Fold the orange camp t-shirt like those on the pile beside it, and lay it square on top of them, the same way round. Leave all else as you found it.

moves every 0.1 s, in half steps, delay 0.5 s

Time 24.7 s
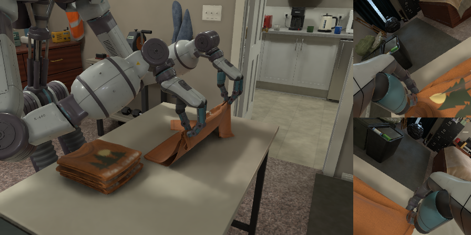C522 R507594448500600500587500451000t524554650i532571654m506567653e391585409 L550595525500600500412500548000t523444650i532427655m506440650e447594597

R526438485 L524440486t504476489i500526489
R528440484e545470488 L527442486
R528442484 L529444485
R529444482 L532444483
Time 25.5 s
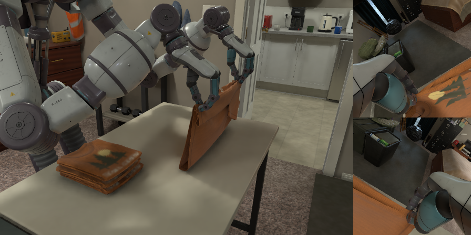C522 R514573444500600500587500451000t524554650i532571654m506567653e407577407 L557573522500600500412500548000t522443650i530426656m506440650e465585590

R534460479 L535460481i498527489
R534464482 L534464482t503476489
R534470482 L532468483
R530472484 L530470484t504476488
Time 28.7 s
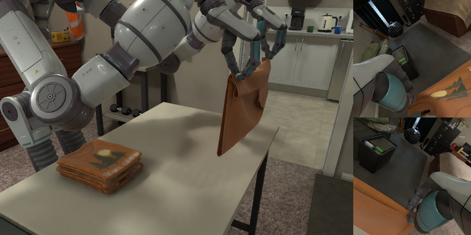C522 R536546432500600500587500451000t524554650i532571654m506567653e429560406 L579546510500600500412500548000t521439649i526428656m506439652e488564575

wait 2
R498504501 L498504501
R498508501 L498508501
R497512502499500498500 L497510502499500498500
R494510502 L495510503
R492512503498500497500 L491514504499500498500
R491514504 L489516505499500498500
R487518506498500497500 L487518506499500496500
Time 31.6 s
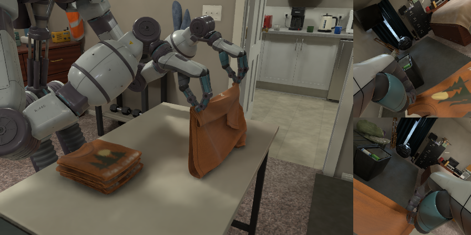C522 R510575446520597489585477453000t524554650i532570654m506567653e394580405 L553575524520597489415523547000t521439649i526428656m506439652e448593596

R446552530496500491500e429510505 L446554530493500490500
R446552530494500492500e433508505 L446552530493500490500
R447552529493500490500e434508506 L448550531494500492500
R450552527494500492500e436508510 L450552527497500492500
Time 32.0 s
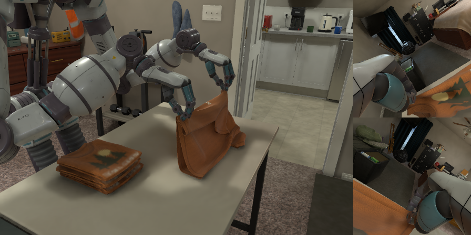C522 R500585452527595485583469454000t524554650i532570654m506567653e380585406 L543585530527595485417531546000t521439649i526428656m506439652e428599604

R453550527496500491500e440508512 L452552526496500491500
R457548525497500492500e446504513 L455548526496500491500
R455550526495500493500e447504512 L455548526495500493500
R460544523495500493500e453502513 L460544523495500493500
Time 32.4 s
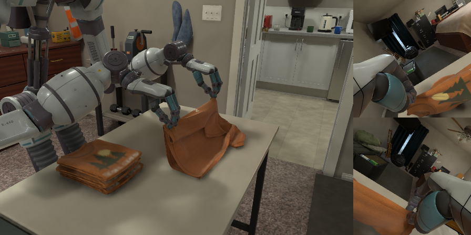C522 R489595458533592481581462455000t524554650i532570654m506567653e366588408 L533595536534592481419539545000t521439649i526428656m506439652e407601611

R460546523497500495500e455502512 L461546522497500495500
R464544518497500495500e461502510 L465542519497500495500
R466540518497500495500e465500509 L466538518497500495500
R470536516497500495500e470500509 L468538517
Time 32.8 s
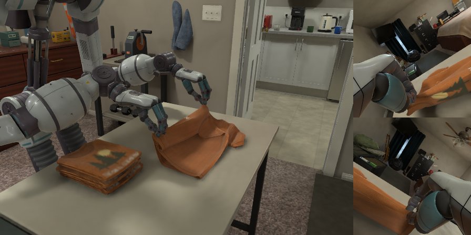C522 R480605463539590479578456456000t524554650i532570654m506567653e354589410 L523605541539590479422544544000t521439649i526428656m506439652e388599617

R472534516e472500509 L472532516499500496500
R475532513498500497500e477500509 L476532514
R479528512e480500506 L479528512498500497500
R481524511e483500507 L481526511
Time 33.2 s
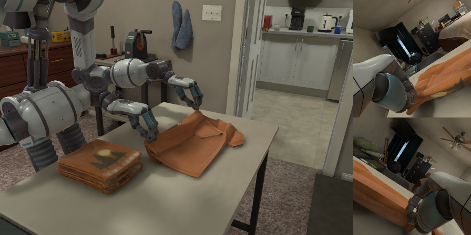C522 R472614467542588476577452458000t524554650i532570654m506567653e345590412 L516613545542587476423548542000t521439649i526428656m506439652e375595622

R484520509499500498500e486500505 L482522510499500498500
R489512505
hold
hold
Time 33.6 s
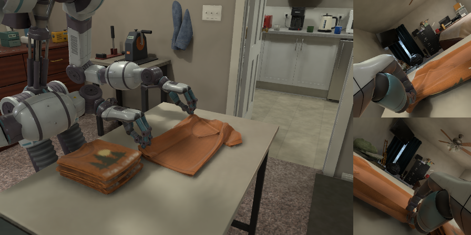C522 R468619470544586475575449458000t524554650i532570654m506567653e339590414 L511619548544586476425550542000t521439649i526428656m506439652e367592625

hold
hold
Rt501521491i497482493m501494498 Lt504482492i503525490m500505498
R498500501t500509497i497490497m500499500 L498500501t502496498i503516494m500498500
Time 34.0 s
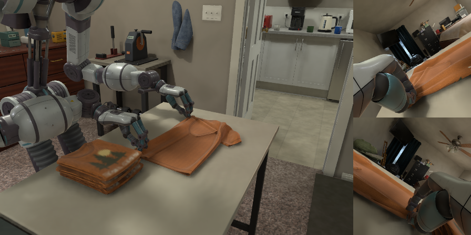C522 R464623472545585474575448459000t524554650i532570654m506567653e336590415 L507624550545586475425552542000t521439649i526428656m506439652e363590628

Rt498494502i498499500m500504501 Lt501512503i503505498m500491502
Rt499489502i500502500m500506501 Lt501517504i503499499m500489503
Rt499489502i500502500 Lt500518504m500489503
Rt500492502m500503501 Lt500511503i501498500
Rt500498501 Lt500503501m500498500
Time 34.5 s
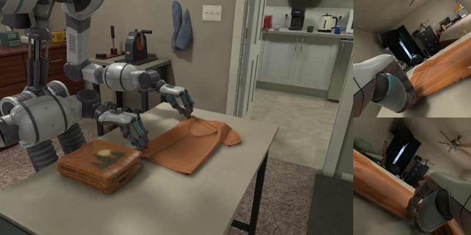C522 R464623472545585474575448459000t523554651i531570654m506567653e336590415 L508623549545586475425552542000t521439649i525428656m506439652e364590627

hold
Rt500498500i500504500m500503500 Lt500502500i500497500m500498500
Rt500496500i500505500m500504500 Lt500504500i500495500m500496500
R498498501
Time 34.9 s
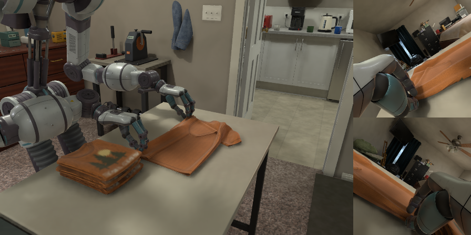C522 R464623472545585474575448459008t521544653i530572654m506573654e336590415 L508623550545586475425552542007t521455653i529428655m506428654e363590628

hold
Rt500498500 Lt500502500
hold
Rt500496500i500502500m500503500 Lt500504500i500498500m500498500
Rt500493500i500504500m500505500 L498500501t500507500i500496500m500495500
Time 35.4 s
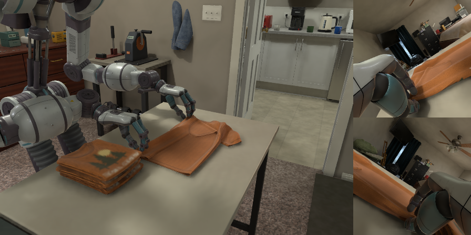C522 R464623472545585474575448459015t521541653i530576654m506576655e336590415 L508623550545586475425552542015t521459654i529424655m506424654e363590628

Rt500493500 Lt500508500m500496500
Rt500493500m500502500 Lt500507500
Lt500506500
Rt501494500 Lt500506500
Rt501490501i500504500m500504500 Lt500510501i500496500m500496500
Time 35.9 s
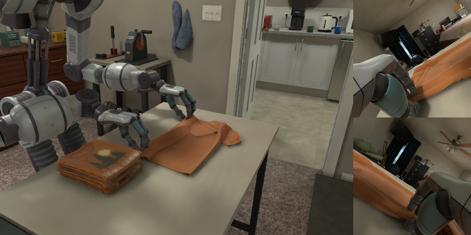C522 R464623472545585474575448459020t521538653i530578654m506579655e336590415 L508623549545586475425552542019t521461653i530422655m506422654e363590628

Rt501489501i500505500 Lt500511501i500495500m500495500
Rt500489501m500504500 L498502501t500511501
R498502501t500489501 L498502501t500511501
Rt500486501i500503500m500504500 Lt500513501i500497500m500497500
Rt500484501i500504500m500505500 Lt500515501i500495500m500496500
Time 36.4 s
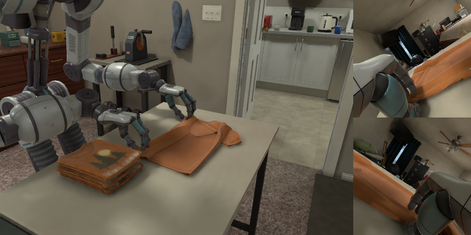C522 R464623472545585474575448459026t521535652i530581654m506582655e336590415 L507623550545586475425552542026t521465652i530419655m506419654e363589628

Rt500484502i500504500m500504500 Lt500516501i500496500m500496500
R498504501t499484502
R497498502t499483502i500502500m500501500 L497500502t500515502i500499500m500498500
R493488505501500502500t499483501 L492490506501500502500t500515502m500499500
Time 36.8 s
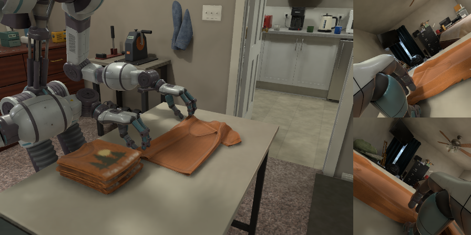C522 R464623472545585475575448459034t522532652i530586654m506586655e336589415 L507623550545586475425552542035t521469652i530414655m506414654e363589628

R489478505502500503500t499483501m500501500 L487478506502500503500t500515502i500498500m500499500
R487472506502500503500i500501500m500501500 L487472506502500503500m500499500
R487468506502500503500t500499500i500502500m500502500 L489468505502500503500t500502500i500498500m500498500
R488468508502500506500t500509500e504500499 L489468505502500503500t500492499
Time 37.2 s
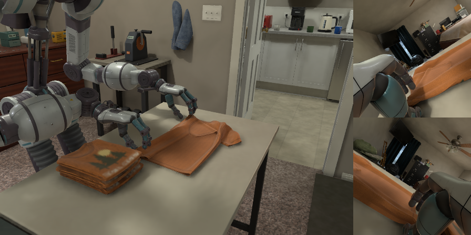C522 R464622472546585475575448459042t522528652i530590654m506591655e336589415 L507622550545586475425552542043t522473652i530410655m506410654e363589628

R493466505503500508500t500512500i500501500e512502499 L494466502503500508500t500490499
R504464499505502511500e522504500 L503464498506500513500t499491500
R513462494509502516500e529508500 L513462494509500516500
R516460491510500518500 L516460491510500518500t500498500
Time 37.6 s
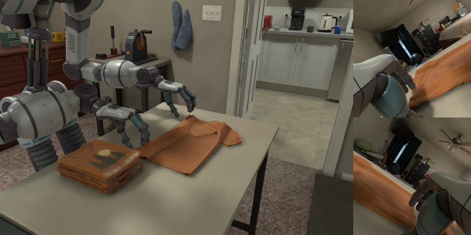C522 R462619473544586476576450458059t521512654i530591654m506591655e335589415 L505619551544587476424550542058t522487654i530408655m506408654e362588629

R513464491510500518500 L514464493510500518500
R514462493509500516500 L514460493510500518500
R511470495507500514500 L511470495509500513500
R505484497 L505482497
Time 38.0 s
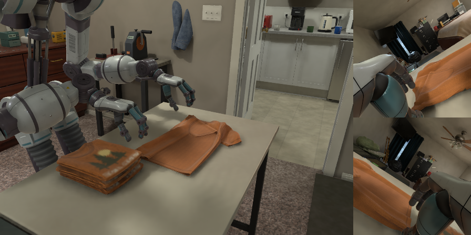C522 R460612474539589478578455457052t521521654i530593655m506593655e337590415 L504612551539589478422545543052t522479653i530407655m506407654e363589629

hold
hold
R498498501
R503500501t500502500i500499500m500499500 L503500498t500499500i500501500m500501500
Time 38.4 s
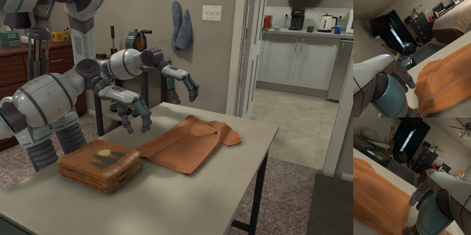C522 R463604473529594484582467454051t521522654i530593655m506593655e344591415 L506604550529594484417533546050t521477653i530407655m506407654e376593628

R514498493501500502500t500504499i500498500m500498499 L517500486502506503500
R526498482503500505500t500501500i500499500m500498500 L530496470503510505500t500498500i500502500m500502500
R539496476506502508500t500503500i500498500e539498490 L545494457505514507500t500497500i500503500m500501500
R547496473506502508500t501508499i500495500m500497500e546498490 L550496446505516507500t500492499i500506499m500502499e604512485
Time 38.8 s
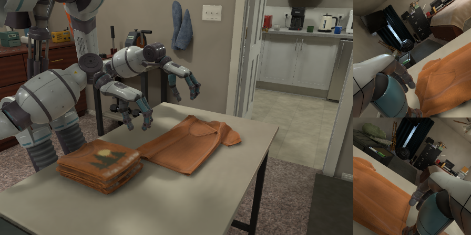C522 R463602472525596486584471454051t521522654i530593655m506593655e346592416 L507602550526596486416530546050t521477653i530407655m506407654e380593628

R551496468506502508500t500502500i500497500m500498500e549498490 L557494442507520507500t500498500i500502500m500503500e615508480
R552498467507502510500t500505499i500497499m500497499e549500493 L558496436507520507500t500495499i500504499e619504476
R556498464507502510500t499499500i500499500m500499500e552498494 L561492434507522507500t500501500i500500501m500500501e623498474
R556502464505502511500t500503500i500498500m500499500e550496495 L562498431506522508500t500498500i500502500m500502500
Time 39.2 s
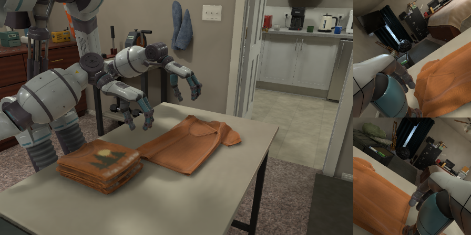C522 R465602471524596486584472453046t521525653i530592655m506592654e348592415 L509602547524596486418528549048t522476653i530408655m506408654e386594628

R556504461505502511500t501510498i500493499m500497499e549494493 L564500431506522508500t500498500
R556504464507502510500t500501500i500499500m500498500e547494494 L563506433506522508500t501490499i500507499m500505499
R554510465507502510500t500499500m500499500e543496495 L560510435505520507500t500499500i500502500m500502500
R553512468506502508500t500503500i500498500m500498500e539494497 L558510436505520507500t500498500i500502500
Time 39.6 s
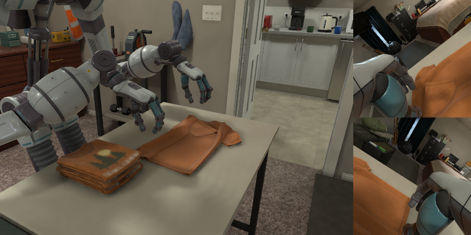C522 R474601466519598489585478451039t522529653i530588654m506589654e358592414 L518601537519597488422522559040t522472653i530412654m506410654e408596624

R549514469505502507500t500499501i500499501m500498501e534494496 L553514439505518507500t500492498i500506498m500504499
R543518471505502507500t500501500i500499500m500499500 L549518444505518504500t499500500i500501500m500503500
R538524474505500507500t500510498i500493499m500496499 L543524449502516503500t500499500i500501500m500501500
R536522475505500504500t499500500i500499500m500497500 L539524454502514503500t500497500i500502500m500501500
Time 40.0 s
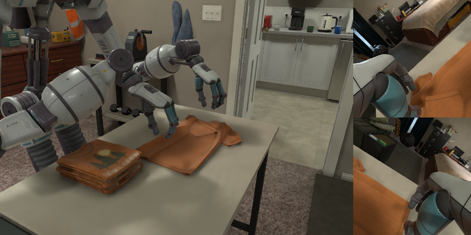C522 R486602458510599494585488449029t522536652i530583654m506587654e368591413 L532601522511599491432514572034t522468653i530415654m506413654e432594616

R531524478t500501500i500499500m500499500 L533526460502512503500t500503501i500498501m500500501
R528528481501502502500t500494502i500502501m500499501 L529530465504510502500t500499500i500501500m500502500
R523528484501502502500t500497501 L525530469501510502500t499504501i500498501m500501500
R520528486501500502500 L521530474501508502500m500501500
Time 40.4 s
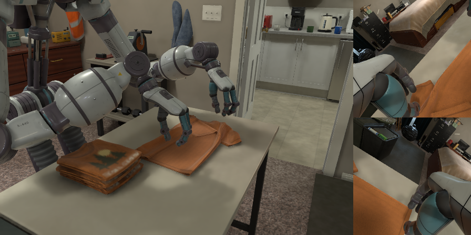C522 R495605452504600497585495448030t522534653i530584655m506585655e376590412 L543604510505600494442508581023t522462652i530420653m506417654e448591606

R516528489 L515530480500506500500
R513524491500500500500 L512528482502506499500
R510522493 L510526486
R507518495 L508520490500502500500
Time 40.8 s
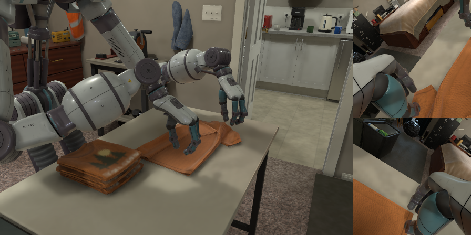C522 R502610447501600499585499447025t521536653i530581654m506583654e379590413 L550610502502600496450504586025t522464653i530419654m506417655e457588599

R503512498 L504514495
hold
hold
hold
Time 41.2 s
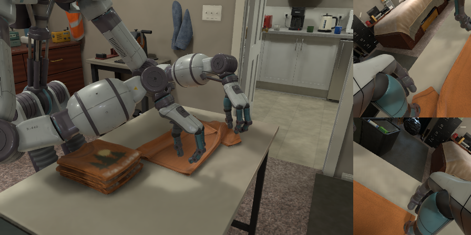C522 R505615445500600500585500447027t521534653i530582655m506582655e380590413 L553615498501600497454503588027t521465653i530418655m506418655e460587594

hold
R502506499 L500506500
R501514497 L499512498
R501520497e497498495 L497520499
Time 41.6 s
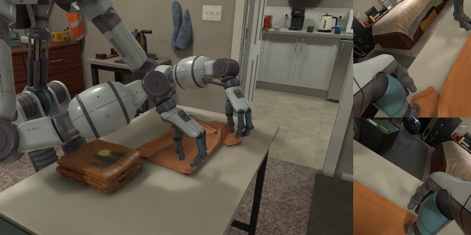C522 R506618444500600500585500447027t521534653i530582655m506582655e380590414 L554619496501600497455503589027t521466653i530418655m506418655e461587593

R499522496 L499520498
R501522494 L499522498
R501522497 L499522498
R501520497 L497520499
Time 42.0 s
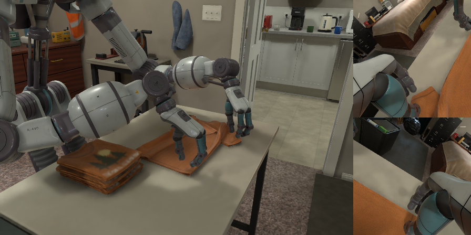C522 R506618444500600500585500447027t521534653i530582655m506582655e380590414 L554619496501600497455503589027t521466653i530418655m506418655e460587593

R500516500 L500516500
R500512500 L500510500
hold
hold
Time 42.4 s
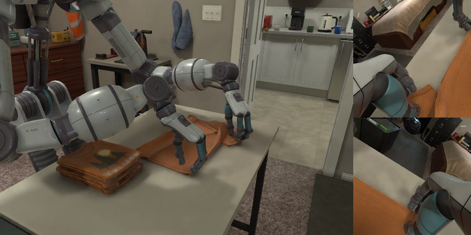C522 R507622444500600500585500447027t521534653i530582655m506582655e379590413 L554622496501600497455503589027t521466653i530418655m506418655e459588592

hold
R499504498t500501500i500498500m500498500 L500506500t501499500i500502500m500502500
R497504499t501506499i500496499m500498499 Lt501496499i500504499m500502499
Rt501515496i500490497m500495498 L498506501t502485496i500511497m500505498
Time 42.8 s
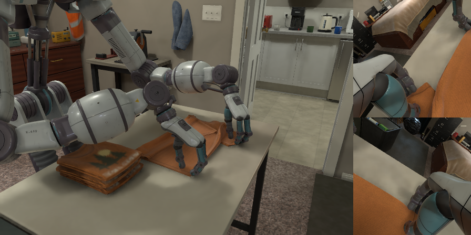C522 R507625443500600500585500447027t521534653i530582655m506582655e378590414 L554625495501600497455503589027t521466653i530418655m506418655e459588592

R498506501t502524493i500485495m500492497 Lt503474492i500517494m500508497
Rt503528489i499482493m500490496 Lt503471490i500518494m500509497
Ri499486495 Li500513495m500508497
R498500501t502518493m500495499 L498500501t502481492i499513495m500506498
R497500502t503517493i500486495m500497500 Lt502481492i499515495m500506499
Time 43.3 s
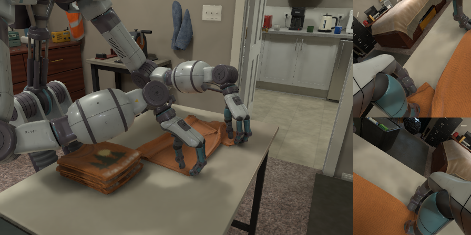C522 R506626444500600500585500447022t522537653i530579654m506580654e378590414 L554625496501600498455502589023t521464652i530421654m506420654e459588592

R497500502t503518493i500485495m500496500 L499500503t502481492i499516494
Rt503519492i500483494m500495499 L499500503t502480492i500517494m501506499
R498502501i500482494 L499502503t503478491i500518493m501506498
Rt503521491m501495498 Lm501506498
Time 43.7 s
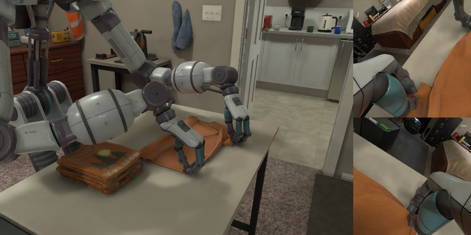C522 R506626444500600500585500447000t522553648i529570652m506571650e378591414 L554626496501600497455503589000t523449649i530429652m506427651e458589592

R496502501i500481493 L499502503i500519493m500507498
Rt504522491m500495499 Lt502477490m500507497
Li499520492m500507497
Ri500481492m500494498 L500502500t502476490i498520492m500507497
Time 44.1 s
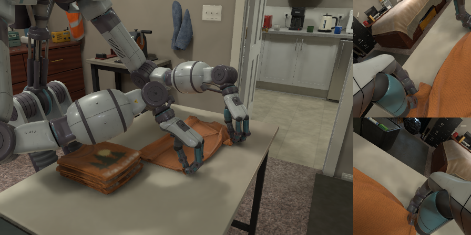C522 R506626444500600500585500447000t522553649i529571653m506568651e377591414 L553626496501600497455503589000t523448650i529429653m506430652e458589593

Rt504523490i500480492m501494498
Ri499479492
Rm500494497 Lt502475489i499521491m501507497
Rt504524489m500493497
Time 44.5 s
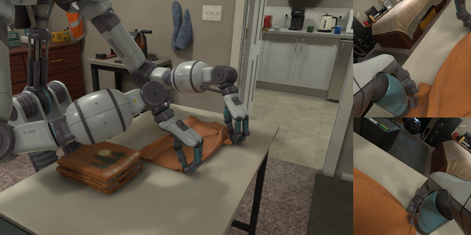C522 R505626444500600500585500447000t521554650i530570654m506567652e377591414 L553626496501600497455503589000t524449650i531429654m506431652e458589593

Ri498480491
Rt504525489
R500504500 Lm500508497
R500502500i499479491 L502498499
R502500499m501493497 L504492499500498500500
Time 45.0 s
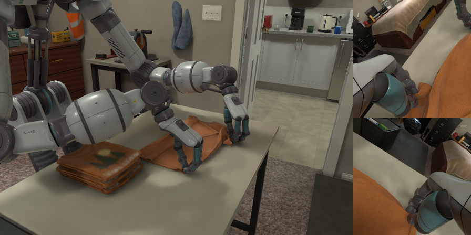C522 R505626444500600500585500447000t521554650i531569654m506566652e377591414 L553626496501600497455503589000t524448651i532429654m506432653e458589593

R502498499 L506484498t502474488i497522491
R502494499499500498500 L506478498500496500500
R500492500 L506476498500494500500
R500490500498500497500 L506476498499494498500m501507497
R500490500 L504474499499494498500
R498490501498500497500 L503472501499494498500t501473488
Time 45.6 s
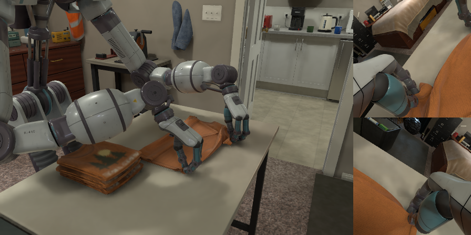C522 R505626444500600500585500447000t520554651i528569654m506566653e377591414 L553625496501600497454503589000t524448651i532430654m505433653e458589593

R498490501 L501470502500494500500
R497490502498500497500 L498470504497494499500
R497488502498500497500 L496468508497492499500i496522491e489506502
R493490505497500495500 L489470512496490498500
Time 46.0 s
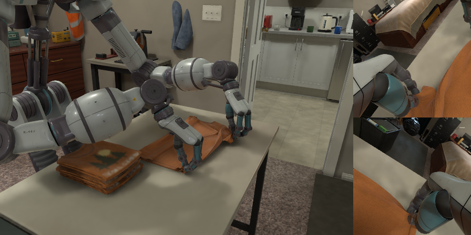C522 R505624444502600499585498447000t520554651i528569654m506566653e377591414 L555620496502600497451504587000t524449651i533431654m506434653e459588593

R492488506495500493500t505526488 L485468513496490498500
R489488505495500493500 L480468516495488496500t502472487m501508496
R488488508494500492500 L478468520494488495500
R488490508494500492500 L471472522494486495500
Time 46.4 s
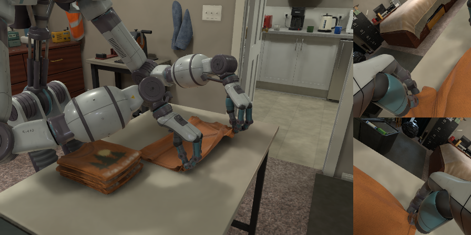C522 R505622444504600497585495447000t520554651i528569654m506566653e376591414 L555614496503600496447505585000t524449651i533430654m506434653e459588593

R487492509493500490500 L468474524491486494500
R487488509494500487500 L464476525491486494500
R484492509494500487500 L460480527492486491500
R482492510491500487500e473500496 L460482527490486490500
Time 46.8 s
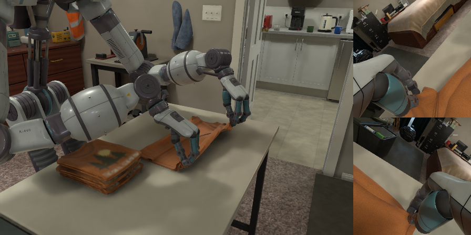C522 R504619445508600495584491447000t520554651i528569654m506566653e374591413 L552608499505600493442508581000t524449651i534431655m506434653e455590595

R482494510491500487500 L459488528489486488500
R481498511491500487500 L459492528488484489500
R482498510491500487500 L458500527489484488500
R482498512490500485500 L457506525489484488500
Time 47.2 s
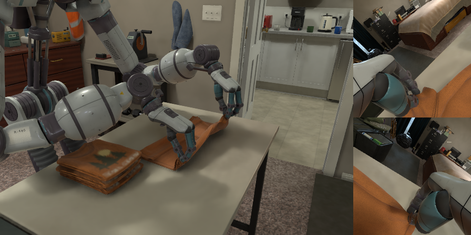C522 R501617447516598491583482448000t520554651i528569654m506566653e370591414 L546602504511599488434516573000t524449651i534431655m506434653e446593600

R482502512490500485500 L457512525491484487500
R482506512491500487500 L459516526491484487500
R482508510491500487500 L460520523490484485500e392518492
R482510510493500486500 L463526523491484487500e389514487
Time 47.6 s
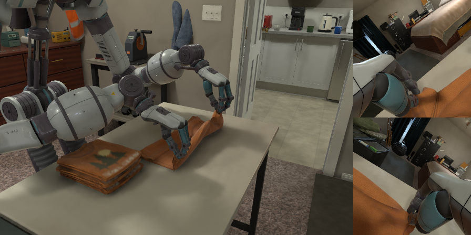C522 R499616448523596486582473449000t520554651i528569654m506566653e364592413 L539600509519597482429526566000t524449651i534431655m506434653e432598605

R482512510493500486500 L463530520493486486500
R485508510492500488500 L466528521493486486500
R485514510493500490500 L468534520494486487500e409500487
R487512509493500490500 L471534515495488489500e425496500
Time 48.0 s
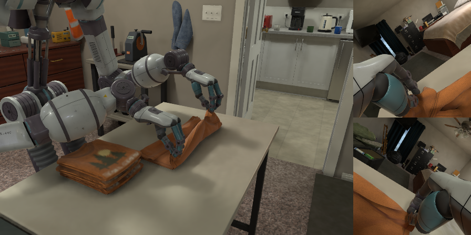C522 R495615450532592479578462451000t520553651i528569654m506565653e358593415 L531601514529593478425537555000t524448651i534431655m506434653e413602607

R487514506493500490500 L475534513495490489500e439492506
R489514505493500490500 L478534510495492489500e443492502
R490514507494500492500 L481534511496492491500e448492502
R490512507494500492500 L482530510496492491500e453492498
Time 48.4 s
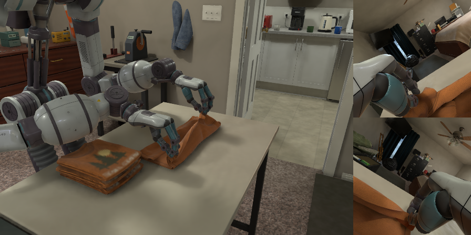C522 R492617452541587474574451454000t520553651i527568654m506565653e352593417 L523606519541588475424548544000t524448651i534431655m506433653e393603605

R490512507494500492500i501479491 L482528510496492491500e453494488
R492514506495500493500 L484530509497494492500e451496478
R493512505497500492500 L486526507497494492500i494522490e455496473
R495508503497500492500m500493497 L489520505497494492500e462496473
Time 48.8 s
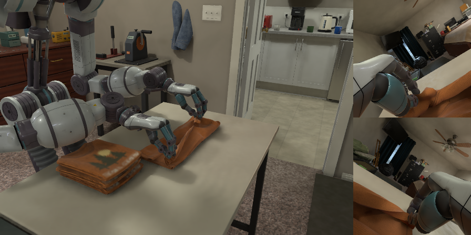C522 R490620453547583471571444456000t520553651i527568654m506565653e348594418 L519613521549583475425555537000t523448651i535431655m506433653e379602605

R495510503 L491520504t503473488e470498477
Ri504478491 Le484500487
L502500499
Rm501492496
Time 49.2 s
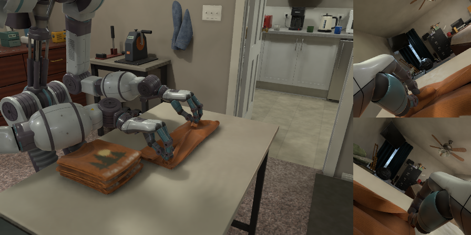C522 R488622455551580468568440458000t519553651i525568654m506565653e345594420 L516618523555580476427560532000t523448651i534431655m506433653e370601603

Rt504527488 Li504524490
hold
hold
Rm501492496
